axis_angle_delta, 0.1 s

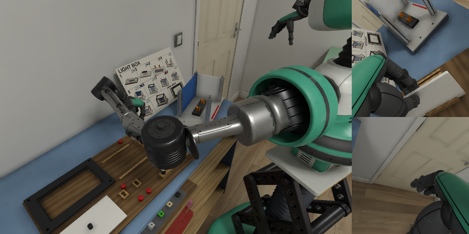R 446 -305 1252, 0 0 -100, 100 0 0, 96, tips 15 -12 123, 21 106 124, 4 106 125, -13 107 122, -28 104 102. L 436 466 1036, 0 0 -100, -36 93 -1, 0, tips 15 -39 124, 23 -53 126, 7 -53 124, -10 -40 59, -21 -40 54. Base. Camera -214 637 1554, 70 -38 -60, -48 -88 -1

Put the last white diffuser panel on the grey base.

right position: 0.0 0.0 0.0
left position: 0.0 -0.1 1.3; thumb: 0.1 -1.4 -0.5; index: -0.2 0.9 -0.3; middle: -0.1 0.4 -0.2; ring: 0.0 0.0 -0.1; little: 0.0 -0.1 -0.1
